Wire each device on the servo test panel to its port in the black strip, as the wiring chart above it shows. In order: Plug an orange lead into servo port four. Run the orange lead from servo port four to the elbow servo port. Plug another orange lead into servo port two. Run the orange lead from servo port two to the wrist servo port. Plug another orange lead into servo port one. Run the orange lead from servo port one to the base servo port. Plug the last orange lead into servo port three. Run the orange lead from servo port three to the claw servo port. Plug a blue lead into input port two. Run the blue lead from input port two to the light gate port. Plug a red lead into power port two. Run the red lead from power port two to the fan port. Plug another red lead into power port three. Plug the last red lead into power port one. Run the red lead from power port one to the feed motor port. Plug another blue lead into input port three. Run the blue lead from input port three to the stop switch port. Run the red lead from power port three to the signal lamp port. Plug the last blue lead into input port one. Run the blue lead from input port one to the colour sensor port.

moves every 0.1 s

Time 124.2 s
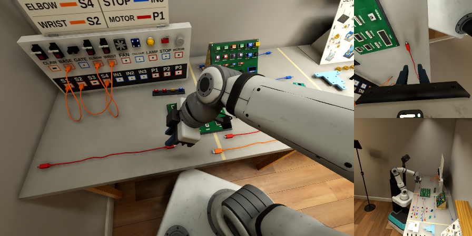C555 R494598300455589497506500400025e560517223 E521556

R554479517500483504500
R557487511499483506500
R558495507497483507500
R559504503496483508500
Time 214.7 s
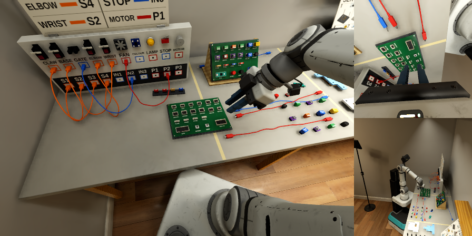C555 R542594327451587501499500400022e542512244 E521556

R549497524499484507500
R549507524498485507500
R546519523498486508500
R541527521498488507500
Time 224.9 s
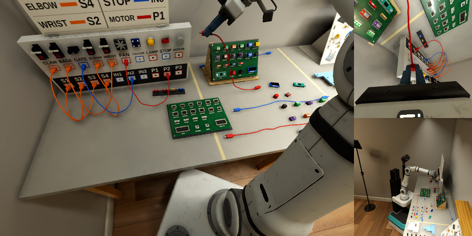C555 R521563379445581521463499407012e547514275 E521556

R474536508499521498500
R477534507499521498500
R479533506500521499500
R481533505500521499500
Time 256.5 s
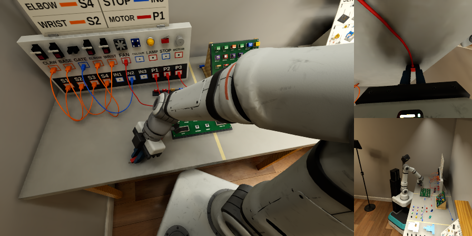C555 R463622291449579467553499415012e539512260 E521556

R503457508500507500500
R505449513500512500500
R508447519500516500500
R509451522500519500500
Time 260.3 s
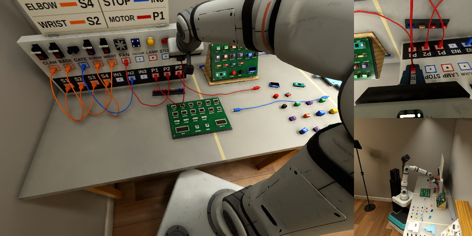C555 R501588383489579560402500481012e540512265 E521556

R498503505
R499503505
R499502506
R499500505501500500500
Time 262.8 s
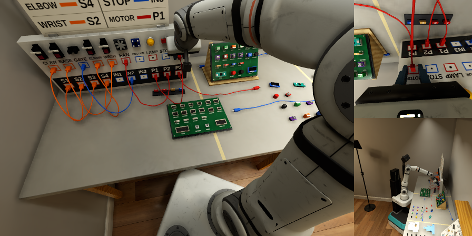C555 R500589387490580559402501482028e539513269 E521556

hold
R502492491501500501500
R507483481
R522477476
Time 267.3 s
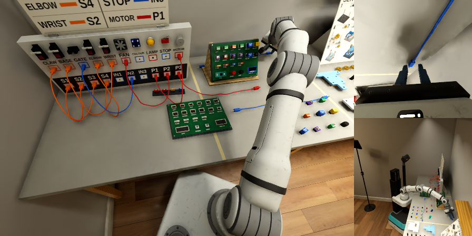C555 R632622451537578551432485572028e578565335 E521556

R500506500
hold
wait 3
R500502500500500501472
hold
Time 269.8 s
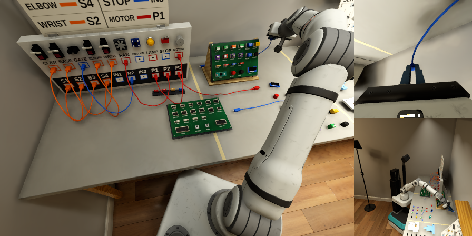C555 R622598447513563577403493523011e576544319 E521556

R487482497506483497500
R486481496507483497500
R484480496507483498500
R480478495507482499500
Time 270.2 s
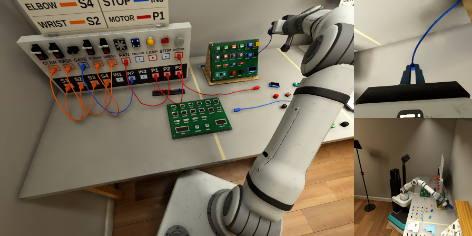C555 R616591446497555583400496499011e577541315 E521556

R476477495507482499500
R475476494507483499500
R470474494507483500500
R466472493507483501500
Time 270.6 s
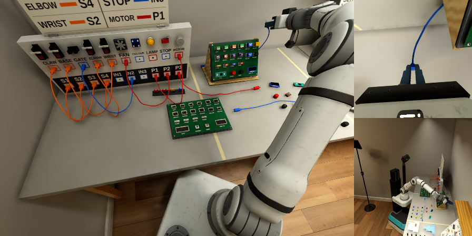C555 R606581444477547585403498474011e577538312 E521556

R460470492507483501500
R455468491506483502500
R452467490505485502500
R451468491504487502500
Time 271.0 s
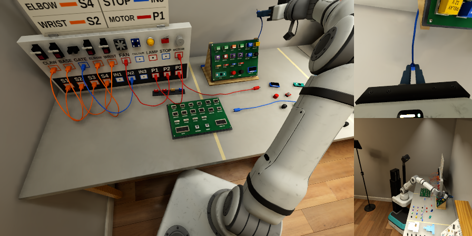C555 R589568440457539581412500453011e573534309 E521556

R449469491503489502500
R449470491503490502500
R449470491503491501500
R449470491502492501500
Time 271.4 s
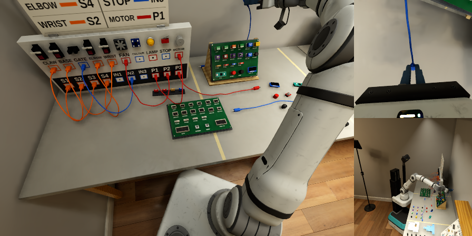C555 R568556437445534576419500441011e566529305 E521556

R450471492501493502500
R450471492501493502500
R450470492502493501500
R450469491502493501500
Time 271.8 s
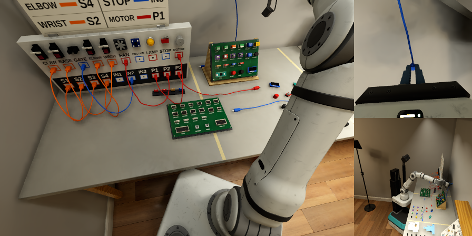C555 R547544433437532571425500433011e559526302 E521556

R451468491502493502500
R452468491501493502500
R453466491502493502500
R455465492502493502500
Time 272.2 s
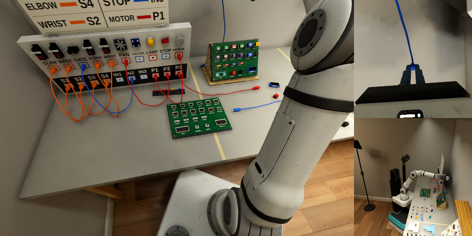C555 R529532430430529566431500427011e553524300 E521556

R461466493502493502500
R470471494501494501500
R483482496
hold
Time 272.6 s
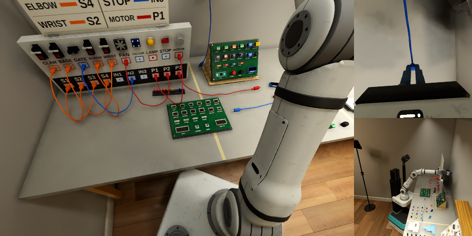C555 R514519427424527560438500422011e550525302 E521556

R500499500
hold
R500500500500499500500
hold
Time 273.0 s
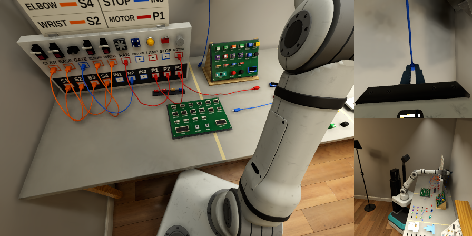C555 R514519427424526559438500421011e550525302 E521556

hold
hold
hold
hold
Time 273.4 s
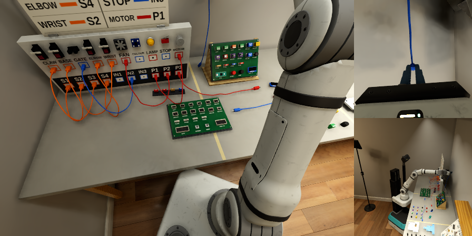C555 R514519427424526559439500421011e550525303 E521556

hold
hold
R501481489499499499500
R502464477499498498500
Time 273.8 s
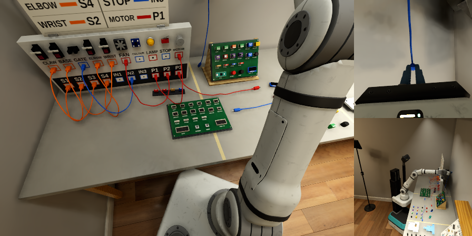C555 R514517426424527559439500421011e550525302 E521556

R503458469498498497500
R502467471498498497500
R501476472497497497500
R500482469497497497500
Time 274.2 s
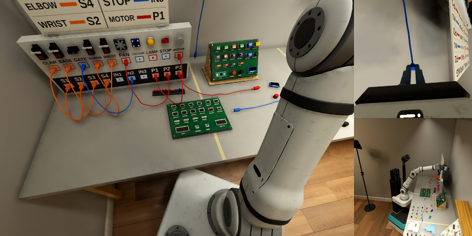C555 R515503416423531556441500419011e551522298 E521556

R501490460497496495500
R501497450496495494500
R500500443495494493500
R498502442495494492500
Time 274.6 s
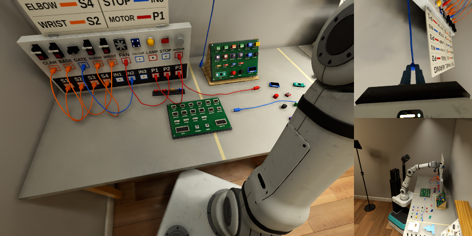C555 R515500395422540549447500415011e550517284 E521556

R497503443495494491500
R495503442494494491500
R493503443494493491500
R490504443495493491500
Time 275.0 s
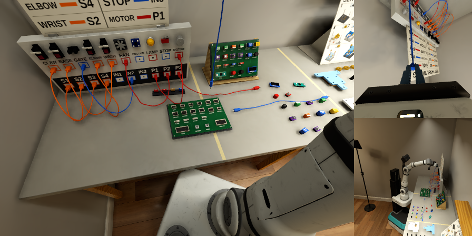C555 R514501372424552539454500411011e547512267 E521556

R487503444496494491500
R484503444496494492500
R481503446496494492500
R478503449496494492500
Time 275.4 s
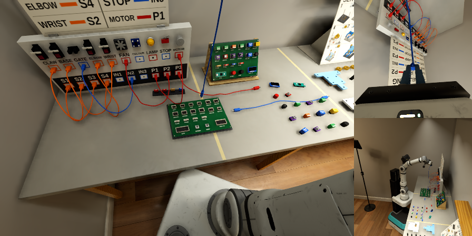C555 R507503349428563530462500408011e545511250 E521556

R474502451496494492500
R470502453497495493500
R466502457497495494500
R463501460498495495500
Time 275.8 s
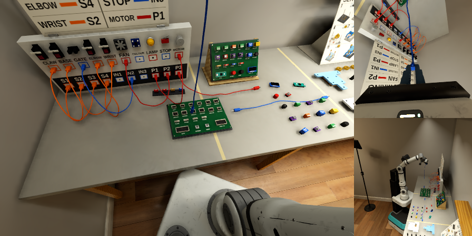C555 R495504330433571522468500405011e548512240 E521556

R459501466498495495500
R455501469498495496500
R452500474498495497500
R450500479498496497500
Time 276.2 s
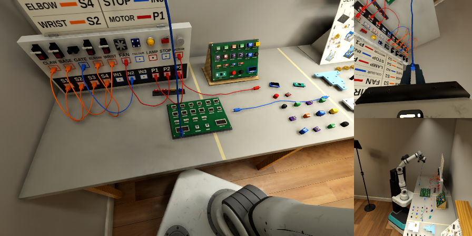C555 R478504316437576516475499403011e552512240 E521556

R447501484499496497500
R444501488499496498500
R443501492499496498500
R443501496498496498500
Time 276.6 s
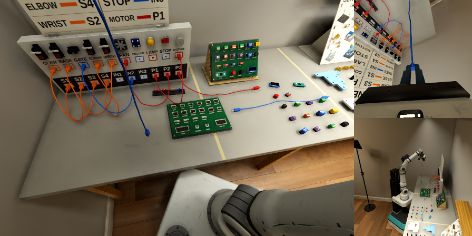C555 R459505311440579512479499402011e547511251 E521556

R442501500499496497500
R443501503499496497500
R443502505499496497500
R445504507499496497500
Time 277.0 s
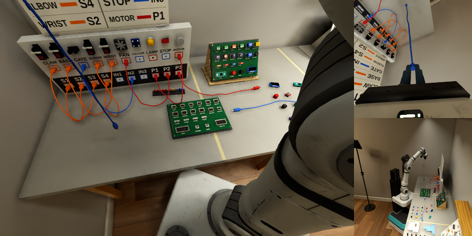C555 R433505311444582508485499401011e526514266 E521556

R452508507499496498500
R461513506499497498500
R469519505499498498500
R471526505500498498500
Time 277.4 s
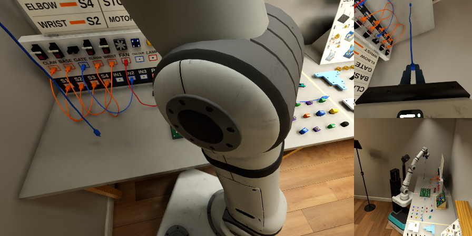C555 R416510313447585504489498401011e507522275 E521556

R472535506500498498500
R476539507500499497500
R491533509500504498500
R510523512500511499500
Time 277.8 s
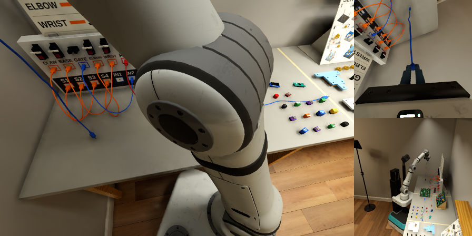C555 R406524316450586503491498400011e505523275 E521556

R527512512500517500500
R532509513500520500500
R532508512500521500500
R530507510501520500500
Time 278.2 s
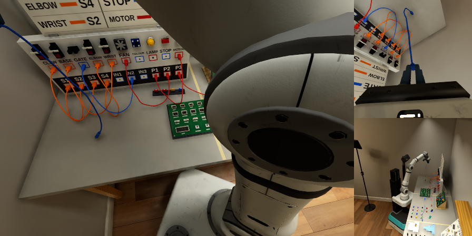C555 R418530321452586517464498407011e519516268 E521556

R519504506501513500500
R507502503
hold
hold
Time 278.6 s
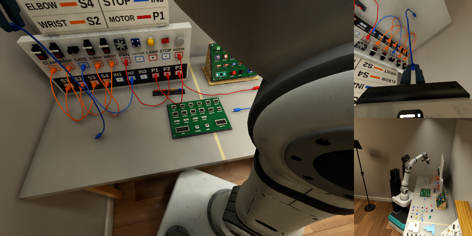C555 R423531323455586523453499412011e524515265 E521556

hold
R512503504500508500500
R524506508500516500500
R531507509500520500500
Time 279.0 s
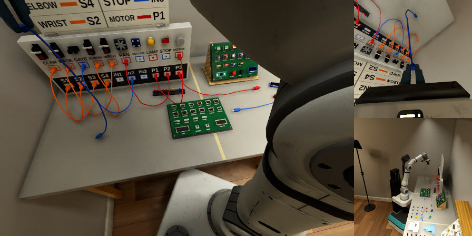C555 R426532324457586526447499415011e527514263 E521556

R530508510500521500500
R529509510500521500500
R529508509500521500500
R529508508500521499500
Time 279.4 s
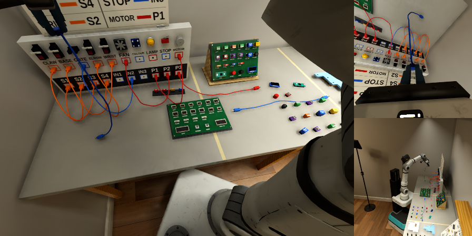C555 R438536328465586537425498434011e535512259 E521556

R528509508500521499500
R529509508500520500500
R528509509500520500500
R528508509500521500500
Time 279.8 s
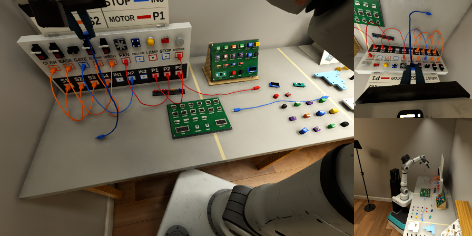C555 R451540332479586546408498462011e539512256 E521556

R528509509500521499500
R528510509500521499500
R528511509501521500500
R527513510501521500500
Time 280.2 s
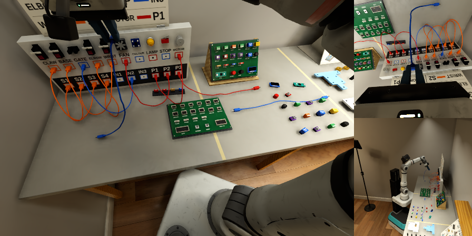C555 R463544336494586551400499491011e541512255 E521556

R528514511500520500500
R527517513500520499500
R526521515501520499500
R522528519502519499500
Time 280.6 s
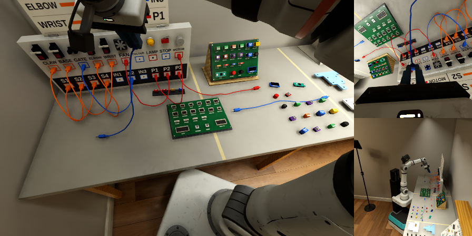C555 R474551341510586551402499520011e542512255 E521556

R516536524502515500500
R501543527503505499500
R487546527504495499500
R478548527504487499500
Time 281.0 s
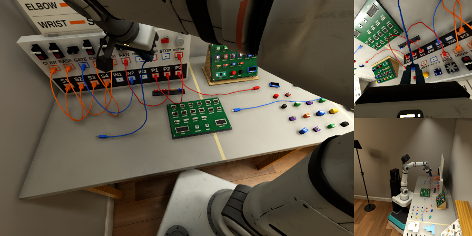C555 R475568351516583553404499529011e537512260 E521556

R476549525504483500500
R477550524504481500500
R479551522503480499500
R484553522502480499500
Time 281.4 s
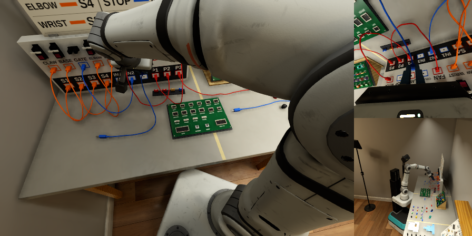C555 R467586360505581559400499509011e530514267 E521556

R487552522502481499500
R490543522502485500500
R492532521502489500500
R495520517501493500500
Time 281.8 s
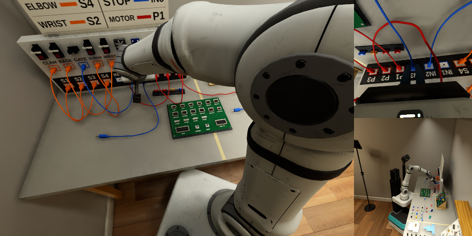C555 R462607370491579560401500485011e524516275 E521556

R496512513
R498505507
R499501503
hold
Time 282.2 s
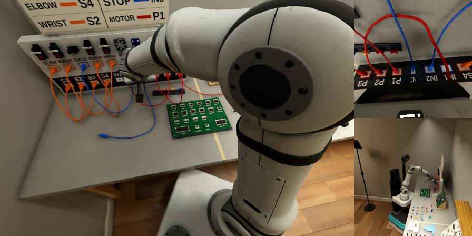C555 R462610374489579560402500482011e522518278 E521556

hold
hold
R500500500
R500500502
R500501504
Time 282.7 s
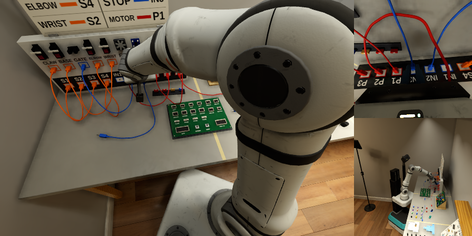C555 R461610374489579560402501482011e522518279 E521556

R500502505
R499502506500499500500
R499501506
R499500506
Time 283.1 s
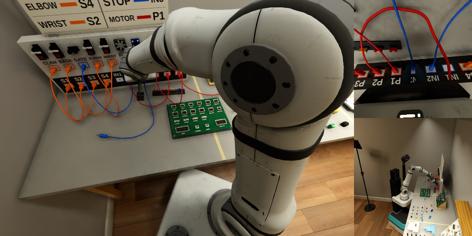C555 R461611376489579560402501481011e521518280 E521556

R498499506500500500500
R498500507
R498500508
R498500508
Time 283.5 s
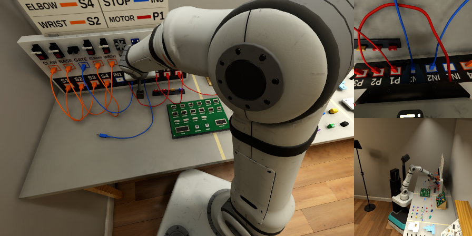C555 R461610378489580559402501481011e520519282 E521556

R498500509
R497500510
R497500511
R500500501500500500500
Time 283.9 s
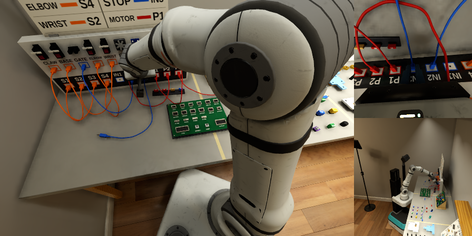C555 R461611380490580559402501481011e520520283 E521556

hold
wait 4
R500500500
hold
hold
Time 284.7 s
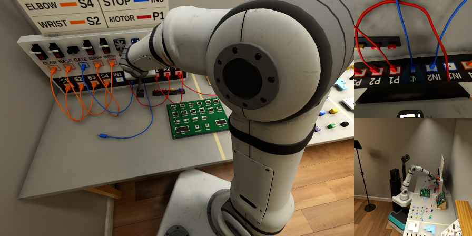C555 R461610379489580559402501481011e520519282 E521556

hold
R500500500500500500510
hold
hold
hold
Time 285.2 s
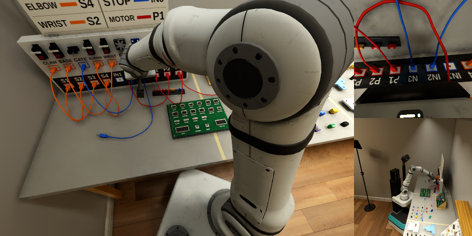C555 R461610379489580559402501481021e520519282 E521556

hold
hold
R501490493
R502479485501500500500
R503467473501496500500
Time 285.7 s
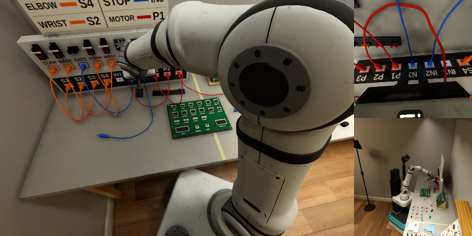C555 R461607376489580560402501481021e522518279 E521556

R504462467500491500500
R504462464500486500500
R501466464500483500500
R498473466500481499500
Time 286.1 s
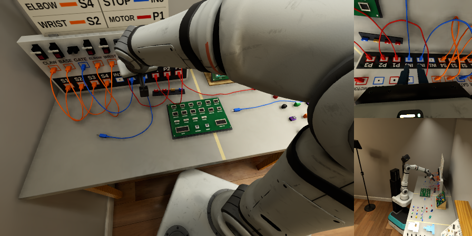C555 R462590361477579557408501461021e534513265 E521556

R496477467500480499500
R491482467499480500500
R487486465499481500500
R482490464500481500500
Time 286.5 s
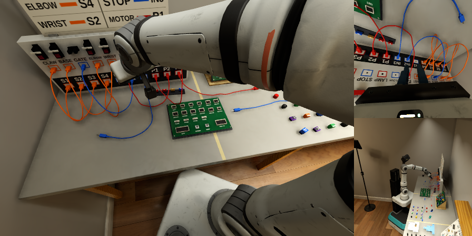C555 R459584349464579549420501440021e542512256 E521556

R479493463500480500500
R477498463500480500500
R476503464499480500500
R475508465499480501500
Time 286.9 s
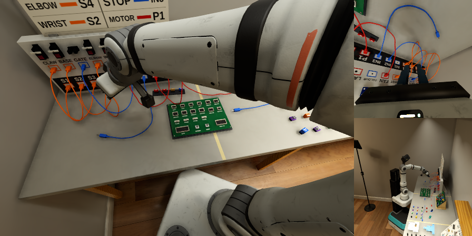C555 R449583332451579536443501418021e546511252 E521556

R475512467500480501500
R476519469500480501500
R476526471499480501500
R477534473499481501500
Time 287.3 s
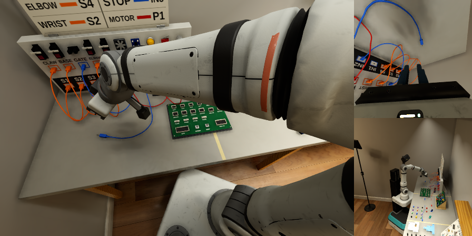C555 R439592319442579521467500405021e543512254 E521556

R479540476499482501500
R486536483500488501500
R493528492500494501500
R498515497500497500500
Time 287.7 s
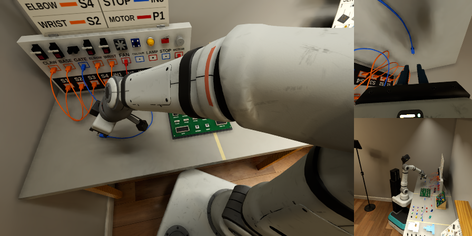C555 R434605313439578512482500402021e536512259 E521556

hold
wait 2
R500500500
hold
hold
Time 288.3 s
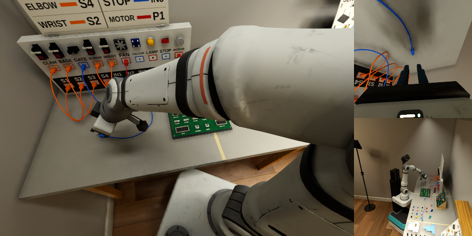C555 R434605313439578511482500402021e535512260 E521556

R494510500
R488521501
R486529502499499499500
R488529502
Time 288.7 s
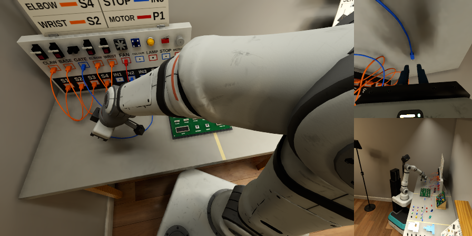C555 R431612313439579510483500401021e529513264 E521556

R493527501
R497525501
R500518500
R500511500
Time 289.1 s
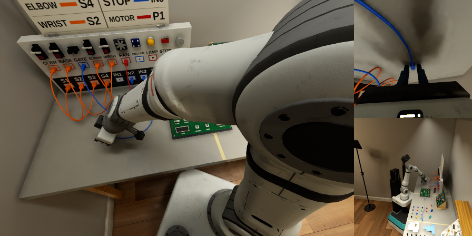C555 R429623314439579510483499401021e522515268 E521556

R500504500
hold
hold
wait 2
R500502500500500500479
